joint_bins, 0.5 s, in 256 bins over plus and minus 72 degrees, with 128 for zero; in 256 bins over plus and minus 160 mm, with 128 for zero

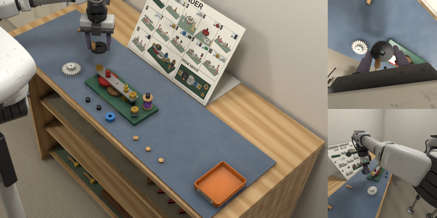R joints -73 97 81 109 80 96 101, 684 137 123, 0 -1 -100, 66 -75 0, 57. Torso joints 594. Base. Camera -184 -929 1235, 53 45 -72, 69 -72 5

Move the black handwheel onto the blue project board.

126 122 137 121 138 122 138 123 128 128 128 128
